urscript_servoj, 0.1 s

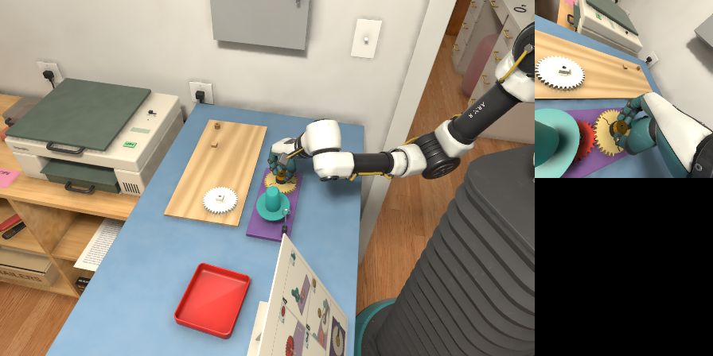R joints 7 15 98 -21 -90 65, 431 -412 56, 1 -3 -100, 38 -92 3, 22, tips 16 29 124, 24 65 126, 7 66 125, -10 40 63, -21 39 57. Torso joints 441. Base. Camera 700 273 783, -22 -67 -71, -95 30 2
servoj([0.1304, 0.2602, 1.7178, -0.3617, -1.5683, 1.1323])
rq_move(198)
set_thumb([0.016, 0.029, 0.124])
set_index([0.024, 0.065, 0.126])
set_middle([0.007, 0.066, 0.125])
set_ring([-0.010, 0.040, 0.063])
set_little([-0.021, 0.039, 0.057])
set_torso([0.441])
set_base([0.000, 0.000, 0.0000])

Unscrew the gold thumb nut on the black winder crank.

servoj([0.0170, 0.3850, 1.8326, -0.1316, -1.3922, 0.8890])
rq_move(237)
set_thumb([0.016, 0.041, 0.121])
set_index([0.023, 0.059, 0.124])
set_middle([0.006, 0.061, 0.124])
set_ring([-0.010, 0.040, 0.061])
set_little([-0.020, 0.039, 0.056])
set_base([0.000, 0.000, -0.0003])
